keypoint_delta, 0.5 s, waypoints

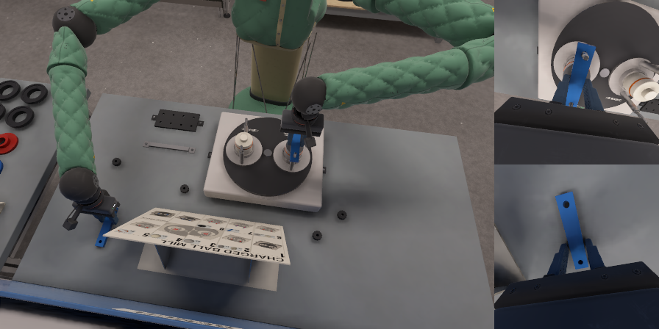R -439 888 249, -3 99 -17, -99 0 15, 33. L 152 736 449, 0 100 0, -99 0 14, 27. Base. Camera 903, 0 89 45, 100 0 0

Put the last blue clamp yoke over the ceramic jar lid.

R505484509468499505532499495 L501480497483500502516500496 B500500500
